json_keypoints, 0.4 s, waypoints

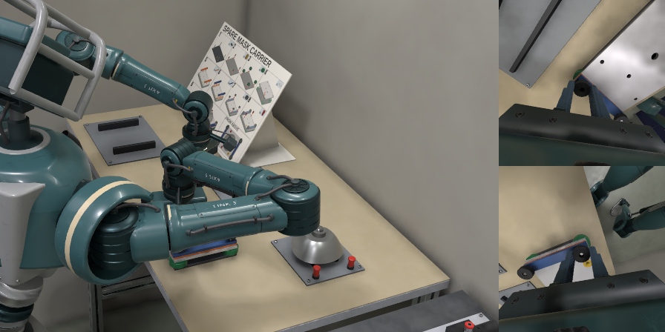R 315 -108 64, 0 0 -100, -84 54 0, 29. L 506 25 67, 0 0 -100, -99 -13 0, 28. Base. Camera -585 -1004 1002, 68 54 -50, 65 -76 6
{"right": {"points": [314.7, -109.1, 184.4, 335.6, -121.7, 64.4, 294.6, -95.3, 64.4]}, "left": {"points": [506.2, 25.6, 186.6, 482.6, 22.3, 66.5, 530.3, 28.7, 66.7]}, "base": [0.0, 0.0, 0.000]}

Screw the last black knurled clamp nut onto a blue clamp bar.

{"right": {"points": [315.3, -109.2, 175.9, 324.3, -113.9, 55.9, 307.4, -103.1, 55.9]}, "left": {"points": [506.0, 25.8, 178.6, 496.2, 24.2, 58.6, 516.4, 26.9, 58.7]}, "base": [0.1, 0.0, 0.000]}
